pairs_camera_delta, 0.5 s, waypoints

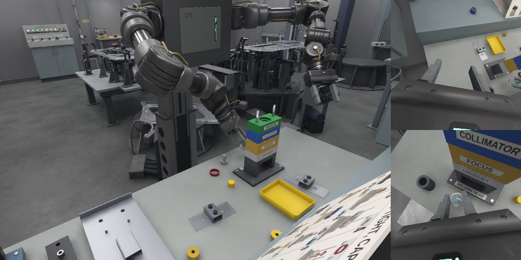R 192 44 899, 61 76 21, -25 44 -86, 28. L 504 -115 897, 11 94 -32, -99 8 -11, 66. Base. Camera 528, -2 -89 -45

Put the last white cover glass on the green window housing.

R: position x=-4 y=-132 z=-78 rotation rx=-0.4 ry=-19.6 rz=-9.3 grip=-9 | L: position x=+0 y=+0 z=+0 rotation rx=+0.0 ry=+0.1 rz=+0.0
